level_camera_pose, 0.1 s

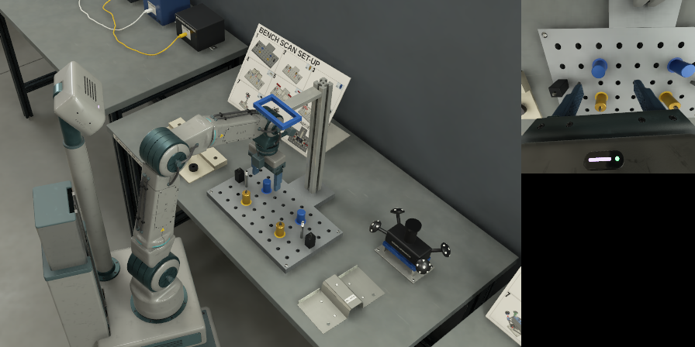R 38 1407 1395, 0 100 0, 68 0 -73, 82. Base. Camera 1504, 1 70 71, 100 -2 0
R510852599500600500568500427082 B500500500

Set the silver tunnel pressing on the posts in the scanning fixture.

R509850585500600500580500440082
